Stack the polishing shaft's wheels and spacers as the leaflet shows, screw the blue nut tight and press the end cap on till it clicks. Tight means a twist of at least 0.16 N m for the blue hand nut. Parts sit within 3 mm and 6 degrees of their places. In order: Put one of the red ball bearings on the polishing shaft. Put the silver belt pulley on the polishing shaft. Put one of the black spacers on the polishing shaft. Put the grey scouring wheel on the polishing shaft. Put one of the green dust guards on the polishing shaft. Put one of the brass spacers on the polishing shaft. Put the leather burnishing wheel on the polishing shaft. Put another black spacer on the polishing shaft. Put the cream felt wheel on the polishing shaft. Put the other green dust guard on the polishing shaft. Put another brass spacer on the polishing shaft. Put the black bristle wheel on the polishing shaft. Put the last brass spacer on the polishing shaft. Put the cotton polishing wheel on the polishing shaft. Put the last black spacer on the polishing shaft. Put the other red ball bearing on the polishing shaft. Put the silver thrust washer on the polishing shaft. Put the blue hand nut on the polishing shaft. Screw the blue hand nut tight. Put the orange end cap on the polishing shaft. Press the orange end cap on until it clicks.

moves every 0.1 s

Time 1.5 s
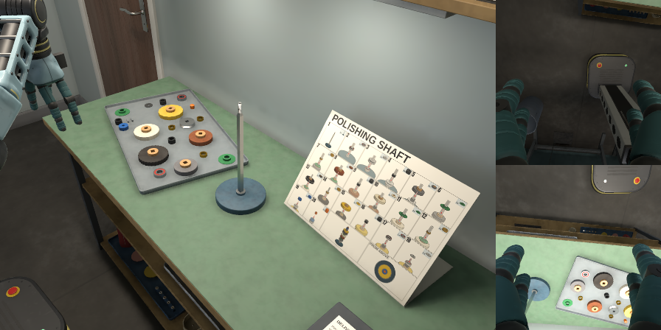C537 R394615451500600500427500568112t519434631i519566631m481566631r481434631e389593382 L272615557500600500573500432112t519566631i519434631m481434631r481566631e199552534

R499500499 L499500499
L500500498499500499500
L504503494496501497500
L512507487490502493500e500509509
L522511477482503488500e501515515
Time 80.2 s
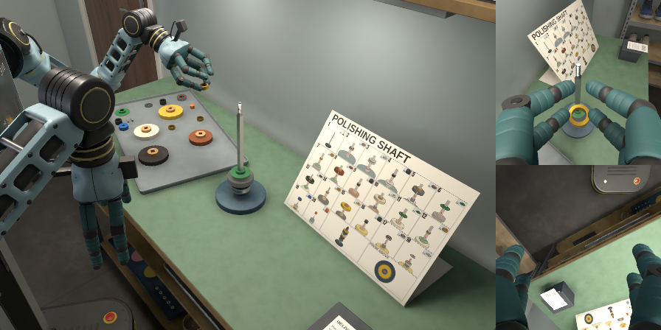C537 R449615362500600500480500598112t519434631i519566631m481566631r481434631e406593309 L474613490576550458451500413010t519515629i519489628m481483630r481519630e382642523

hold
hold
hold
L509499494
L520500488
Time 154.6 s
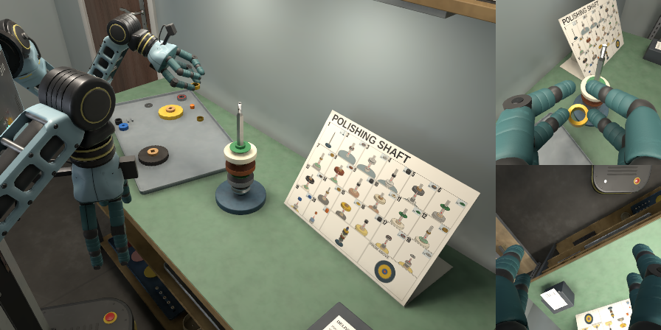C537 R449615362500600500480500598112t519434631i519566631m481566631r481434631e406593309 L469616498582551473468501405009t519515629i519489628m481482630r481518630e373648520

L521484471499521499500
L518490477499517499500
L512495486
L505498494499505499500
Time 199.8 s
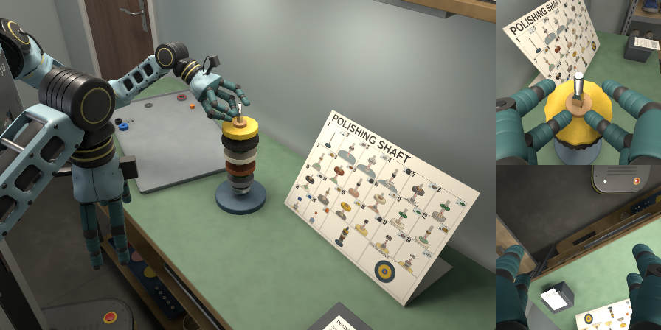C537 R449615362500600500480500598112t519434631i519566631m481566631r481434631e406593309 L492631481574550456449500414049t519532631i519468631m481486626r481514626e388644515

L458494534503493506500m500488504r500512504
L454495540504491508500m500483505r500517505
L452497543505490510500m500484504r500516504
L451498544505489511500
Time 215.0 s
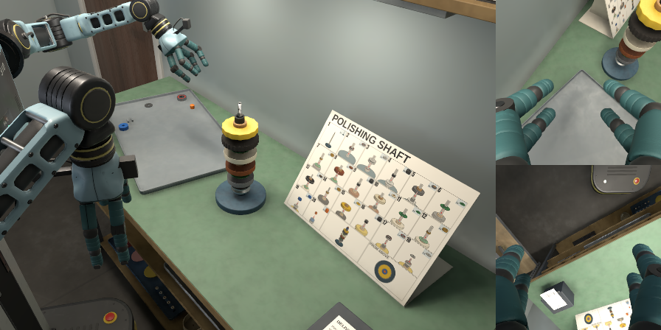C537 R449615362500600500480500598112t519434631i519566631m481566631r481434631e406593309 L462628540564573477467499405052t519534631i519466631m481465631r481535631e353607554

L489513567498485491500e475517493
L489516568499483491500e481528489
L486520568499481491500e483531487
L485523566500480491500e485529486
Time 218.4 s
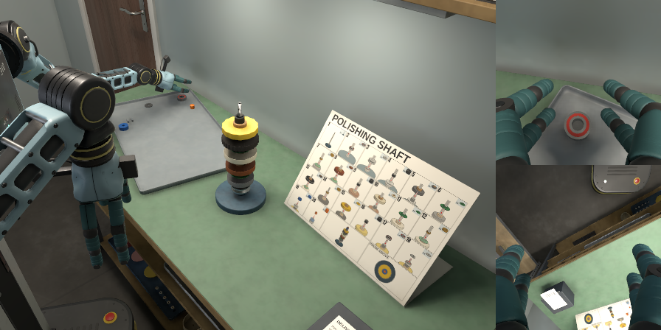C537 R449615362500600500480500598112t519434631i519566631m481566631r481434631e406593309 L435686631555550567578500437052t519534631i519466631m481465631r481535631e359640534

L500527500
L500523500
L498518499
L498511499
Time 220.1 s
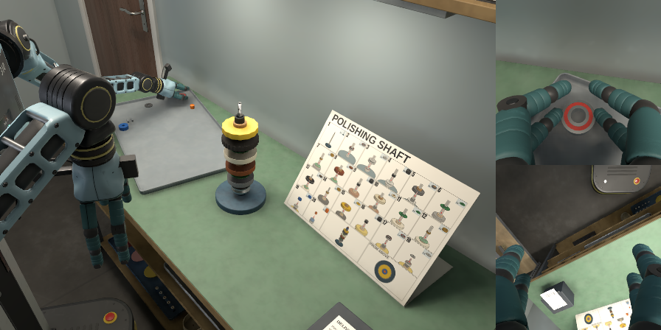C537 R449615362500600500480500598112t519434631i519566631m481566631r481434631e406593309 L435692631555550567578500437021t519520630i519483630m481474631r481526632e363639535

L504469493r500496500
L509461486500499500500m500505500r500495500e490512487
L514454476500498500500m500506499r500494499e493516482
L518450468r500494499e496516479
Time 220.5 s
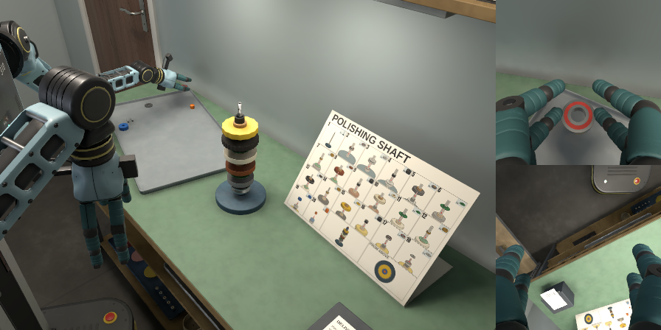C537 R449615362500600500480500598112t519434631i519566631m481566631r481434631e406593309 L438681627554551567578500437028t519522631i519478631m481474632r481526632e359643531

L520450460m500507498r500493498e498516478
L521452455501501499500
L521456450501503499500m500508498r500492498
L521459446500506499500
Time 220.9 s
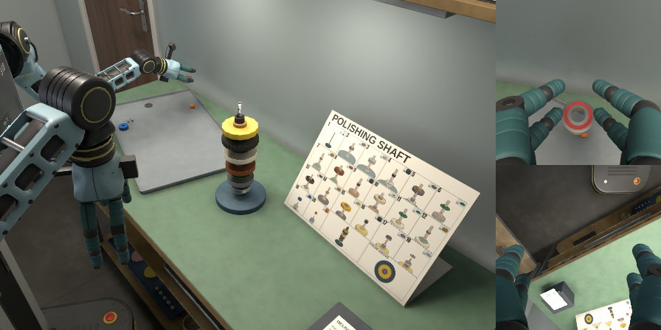C537 R449615362500600500480500598112t519434631i519566631m481566631r481434631e406593309 L445664610555550567578500437028t519523631i519478631m481475632r481525632e359648524

L519463443500508500500m500509498r500491498e495508487
L518467441500510500500m500510497e493506490
L517470439500512500500r500490497
L515472438499514500500m500510497
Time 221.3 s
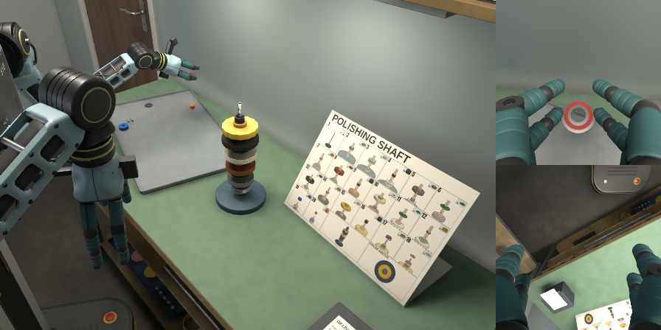C537 R449615362500600500480500598112t519434631i519566631m481566631r481434631e406593309 L451652591561550561570501429028t519523631i519478631m481475632r481525632e357651519

L514473437499516500500m500511497r500489497
L512473437499517500500r500489497e492501497
L511473437499518500500m500512497r500488497e492499501
L509473437499519500500e494498503
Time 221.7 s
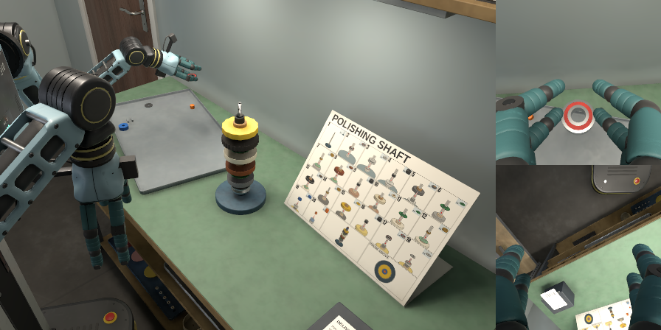C537 R449615362500600500480500598112t519434631i519566631m481566631r481434631e406593309 L456643569571550549556500417028t519523631i519478631m481475632r481525632e354652517

L508473436499520501500m500513497e497498505
L508472437499521501500m500513496r500487496e501497507
L508470437499521501500e506495509
L508469438499522501500m500514496r500486496e511494511
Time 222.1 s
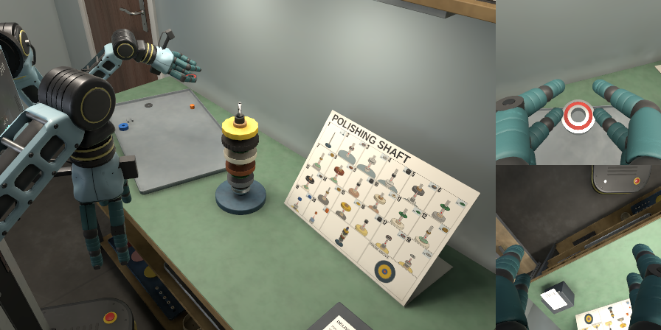C537 R449615362500600500480500598112t519434631i519566631m481566631r481434631e406593309 L459634548580551531536500407029t519523631i519478631m481475631r481525631e354651519

L508468439499523501500e516493512
L509468439499524501500m500515496r500485496e521492514
L510468440500525500500
L512469440500525500500
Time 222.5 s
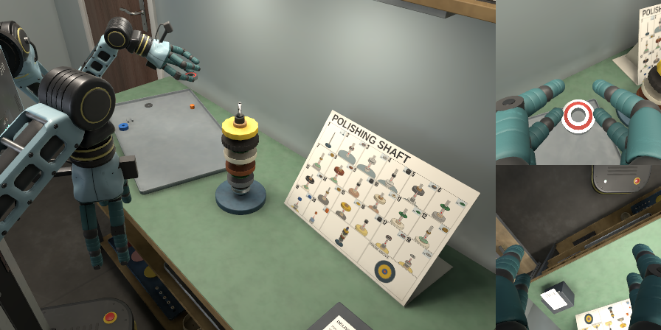C537 R449615362500600500480500598112t519434631i519566631m481566631r481434631e406593309 L462623527585552509511501401029t519523631i519478631m481475631r481525631e360648523

L513472442500525500500m500516495r500484495
L515474443499525500500
L518478445499526499500m500517495r500483495
L521482447499526499500
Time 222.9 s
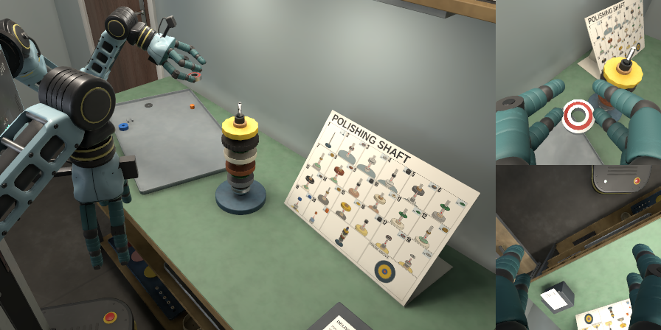C537 R449615362500600500480500598112t519434631i519566631m481566631r481434631e406593309 L468615508584552486483501402029t519523631i519478631m481475631r481525631e371645526

L523488450499526498500m500518495
L524492453499525498500r500482495
L522497460499521498500
L518499468499517498500m500519494r500481495
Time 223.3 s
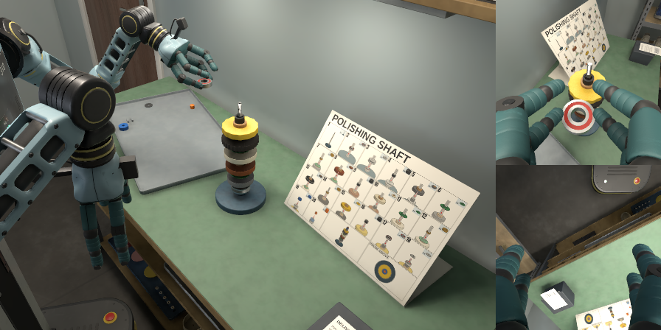C537 R450615362500600500480500598112t519434631i519566631m481566631r481434631e406593309 L476613492578551464458500409029t519523631i519478631m481475631r481525631e382642524

L511501480499511499500
Lr500481494
Lm500520494r500480494
hold
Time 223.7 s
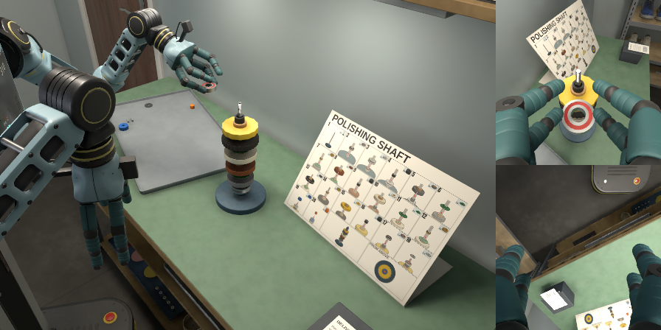C537 R449615362500600500480500598112t519434631i519566631m481566631r481434631e406593309 L478613488576550458451500413029t519523631i519478631m481475631r481525632e385641523

hold
Lm500521493r500479493
hold
Lm500522493
L498500502r500478493
Lr500478492
Lm500523493
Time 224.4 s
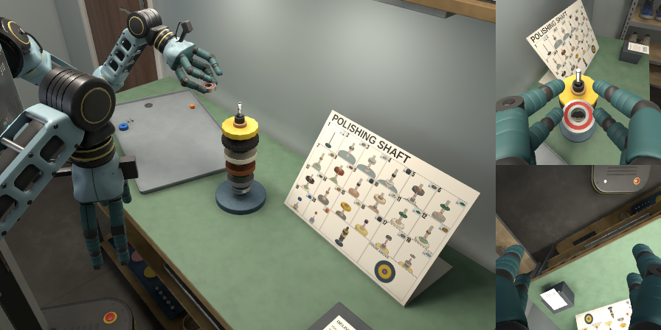C537 R449615362500600500480500598112t519434631i519566631m481566631r481434631e406593309 L478613489576550458451500413029t519523631i519478631m481476631r481525632e385641523

Lm500523492r500477492
hold
Lm500524492
L504499497r500476491
L514500491m500524491
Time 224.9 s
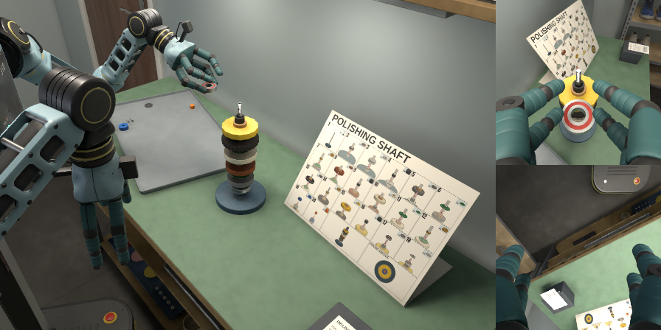C537 R449615362500600500480500598112t519434631i519566631m481566631r481434631e406593309 L479613488576550458451500413029t519523631i519478631m481475632r481524632e385641523

L528500484m500525491
L539501477
L542501475r500475491
L537501478r500475490
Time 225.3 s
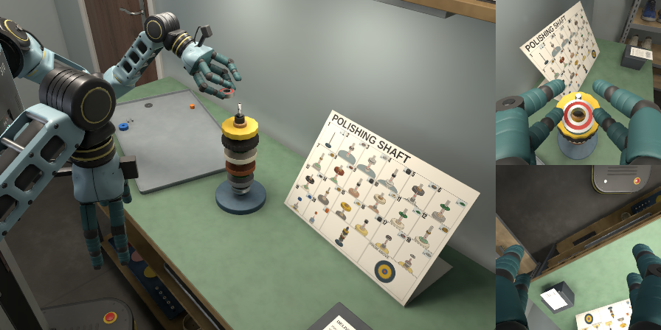C537 R450615362500600500480500598112t519434631i519566631m481566631r481434631e406593309 L492614481575551458451500413029t519523631i519478631m481475632r481524631e394638518

L527502484m500526490
L516504490r500474490
L508507495
L502510498m500527490
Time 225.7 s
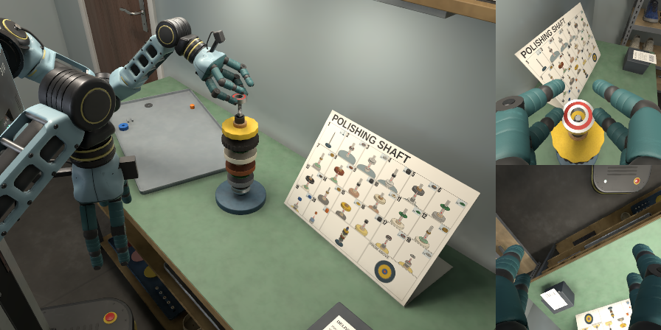C537 R449615362500600500480500598112t519434631i519566631m481566631r481434631e406593309 L498615477575550458451500413029t519523631i519478631m481475632r481524631e399636514

L500514500
L499520501m500528489r500473489
L499524501
L498525501
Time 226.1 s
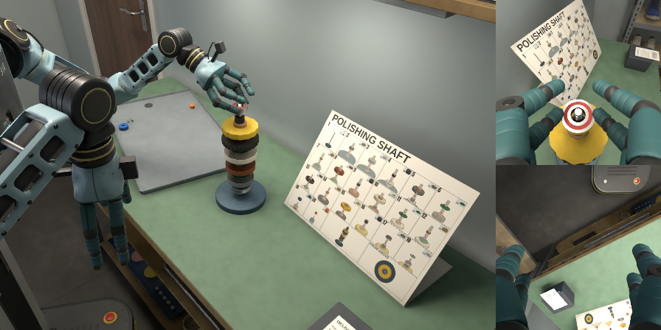C537 R449615362500600500480500598112t519434631i519566631m481566631r481434631e406593309 L498622477575550458451500413029t519523631i519478631m481475632r481524631e396639514

L498519501
L498511501m500529488
Lr500472489
hold
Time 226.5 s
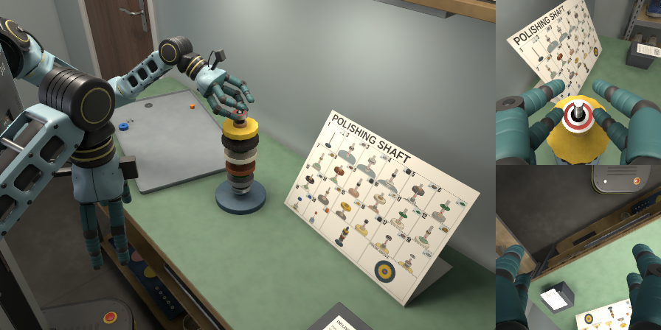C537 R449615362500600500480500598112t519434631i519566631m481566631r481434631e406593309 L498626477576550458451500413029t519523631i519478631m481476632r481524631e393641513

Lm500530488r500472488
Lm500530487
Lt500502501i500497501m500500501r500501501
Lt500512503i500487503m500490502r500511503
Lt500528503i500476503m500474503r500524503
L499500500t500536500i500464501m500469501r500536500
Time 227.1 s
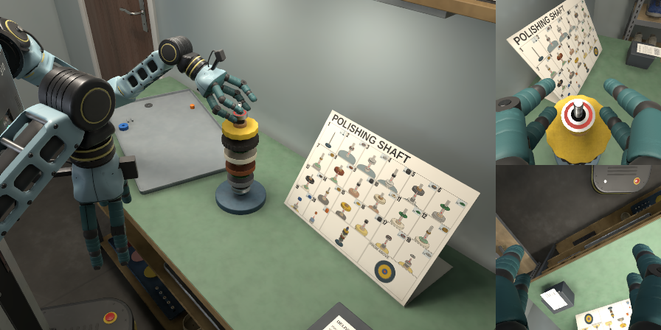C537 R449615362500600500480500598112t519434631i519566631m481566631r481434631e406593309 L498626477576550458451500413063t519542635i519462634m481461635r481539635e393641514

Lt500528497i500467497m500468497
Lt500516497r500519497
Lt500508498m500488497r500510497
Li500495499
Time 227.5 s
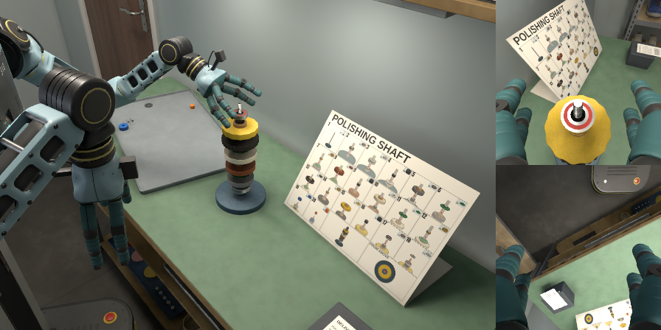C537 R449615362500600500480500598112t519434631i519566631m481566631r481434631e406593309 L498626477576550458451500413112t519565632i519436631m481436631r481564632e393641513

hold
L494497503t500489500i500512500m500511500r500490499
L486494508t500488500i500512500
L476493516500498500500t500490499i500511499m500511499r500489499
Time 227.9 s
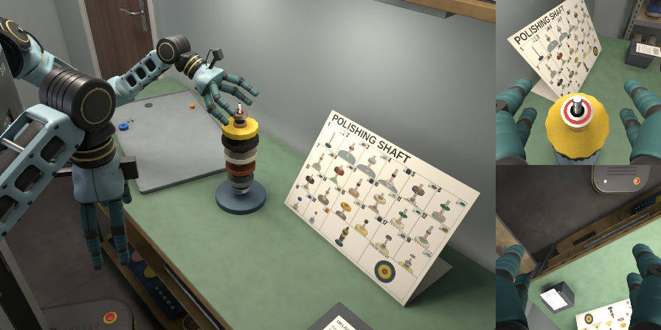C537 R450615362500600500480500598112t519434631i519566631m481566631r481434631e406593309 L496625478576550458451500413095t519555632i519444632m481444632r481556631e393641514

L466496526500494500500t500490499i500510499m500510499r500489499
L459501535501489501500t500489499i500511499m500511499r500488498
L455506544501485502500t500488493i500512493m500512493r500488492
L456511549501483503500t500486486i500513487m500513487r500485486
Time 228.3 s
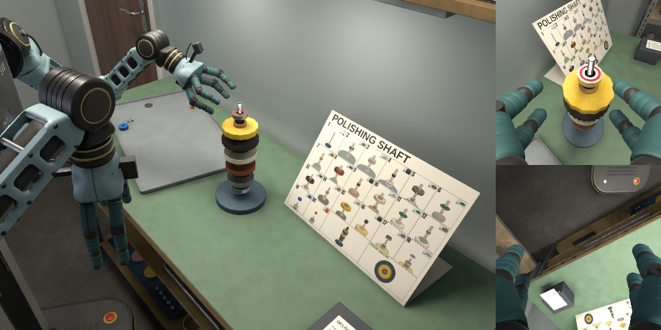C537 R449615362500600500480500598112t519434631i519566631m481566631r481434631e406593309 L482626490580551468463500407068t519542627i519457628m481457628r481542627e382645519

L458514553501482504500t500484483i500517483m500517483r500484483
L460517554501482504500t500488487i500514486m500514486r500487487
L462518555501481504500t500497499i500508497m500508497r500493498
L463520556501482503500t500498497i500503496m500503496r500497497
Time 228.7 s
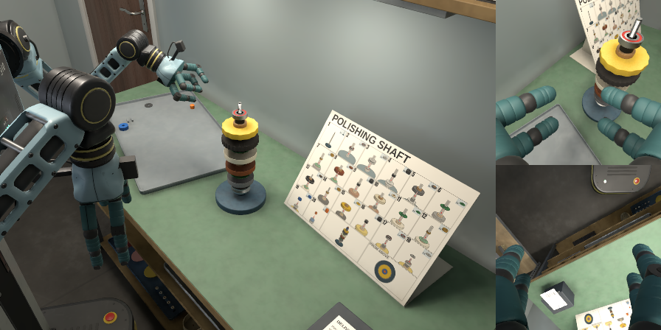C537 R449615362500600500480500598112t519434631i519566631m481566631r481434631e406593309 L469631509583554485483500401041t519529615i519472615m481472615r481528615e365648523

L464520557501482503500t500494497i500508497m500508497r500492497
L465520557501483503500t500486491i500519489m500519489r500481488
L466520558500482504500t500498499i500503498m500503498r500498498
L467521558500483504500t500505501i500494500m500494500r500506501e465499496
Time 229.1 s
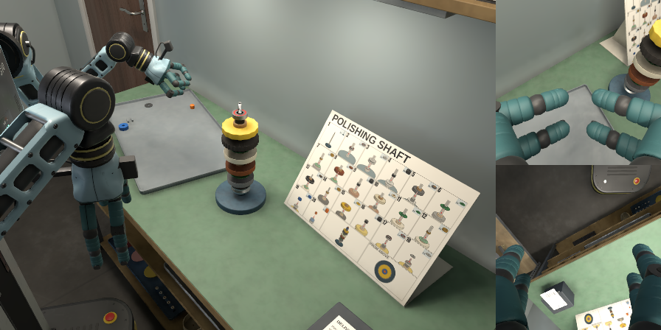C537 R449615362500600500480500598112t519434631i519566631m481566631r481434631e406593309 L459637526583556500500500400020t519519609i519484609m481484609r481516608e350649522

L467521559500483504500
L467521559501483503500
L467520559500483503500r500503500
L467521558500483503500
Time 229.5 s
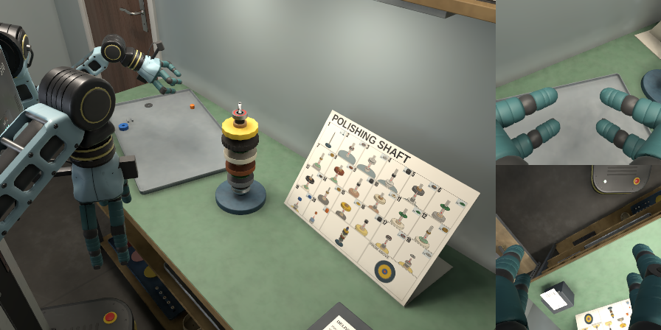C537 R449615362500600500480500598112t519434631i519566631m481566631r481434631e406593309 L447645548579560516521499402037t519527611i519473611m481474611r481526611e340649520

L468521559500483503500
L468521559500483503500e487499495
L467520559500483503500e490498498
L467521558499483503500e492498499
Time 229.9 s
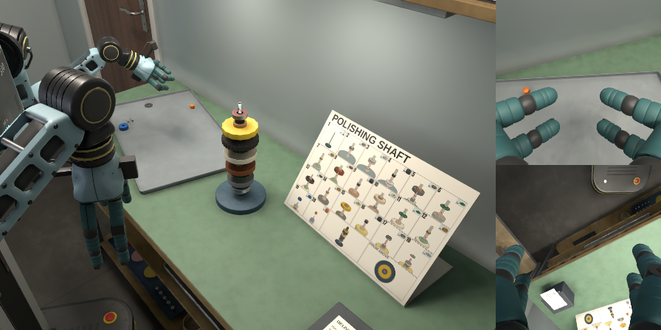C537 R449615362500600500480500598112t519434631i519566631m481566631r481434631e406593309 L436652568572562530539500408038t519527611i519473611m481473611r481527611e335648518

L466521558499482503500e496499499
L466522558499482503500e499499500
L466523557499482503500e501499501
L467525556499482503500e503500503
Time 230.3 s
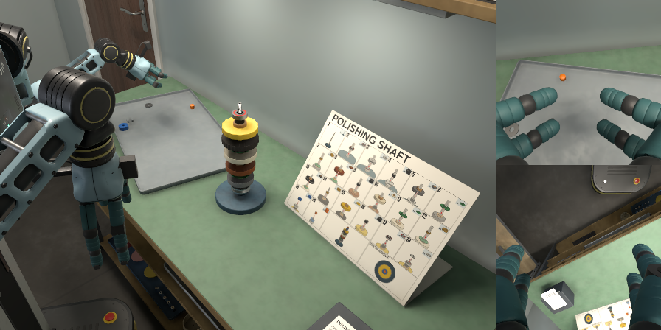C537 R449615362500600500480500598112t519434631i519566631m481566631r481434631e406593309 L425660587563565542556499417038t519527611i519473611m481473611r481527611e334648518

L466526555499482503500e505500504
L466528554499481503500e508500505
L467531552499480503500e511500505
L468535550498479502500e514501506
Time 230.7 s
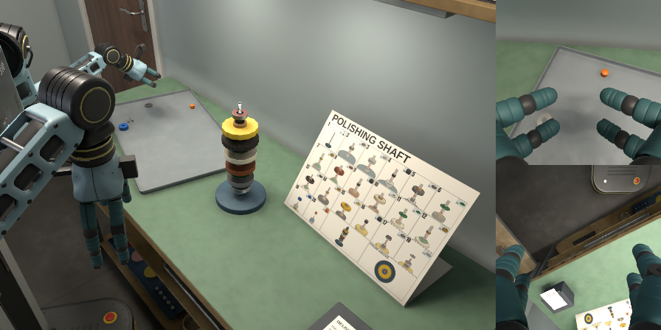C537 R449615362500600500480500598112t519434631i519566631m481566631r481434631e406593309 L414670606551568553572500431038t519527611i519473611m481473611r481527611e336647520

L470539546498479502500
L474540538498481502500
L479537528499483502500
L486528517499488502500
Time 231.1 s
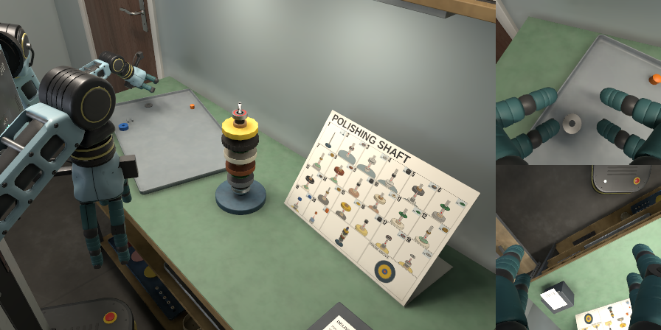C537 R449615362500600500480500598112t519434631i519566631m481566631r481434631e406593309 L406682619538570560585499447038t519527611i519473611m481473611r481527611e342648522

L492516508
hold
hold
L499500500
hold
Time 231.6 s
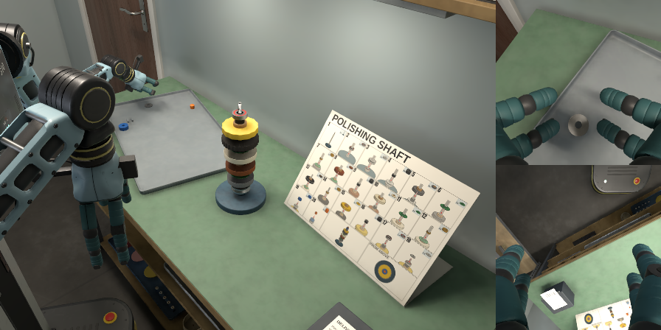C537 R449615362500600500480500598112t519434631i519566631m481566631r481434631e406593309 L405685620535571562587500451038t519527611i519473611m481473611r481527611e344649522

L499506500
L499517500
L499527500
L499530500
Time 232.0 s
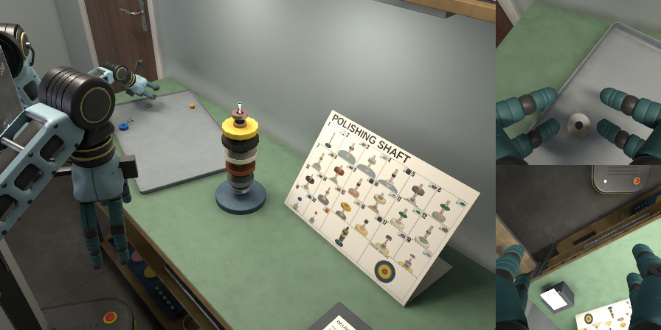C537 R449615362500600500480500598112t519434631i519566631m481566631r481434631e406593309 L404691620535571562587500451038t519527611i519473611m481473611r481527611e345649521

L500528500
L500524499
L499517499
L499509499
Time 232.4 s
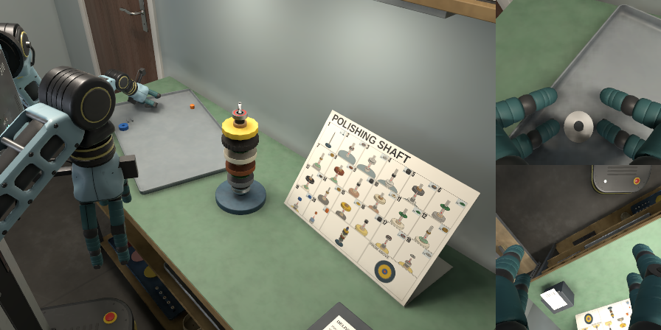C537 R449615362500600500480500598112t519434631i519566631m481566631r481434631e406593309 L405698620535570562587500451038t519527611i519473611m481473611r481527611e347649521

L498504499500499500500
hold
Lr500501501
hold
Lt500490498i500510498m500510498r500490498
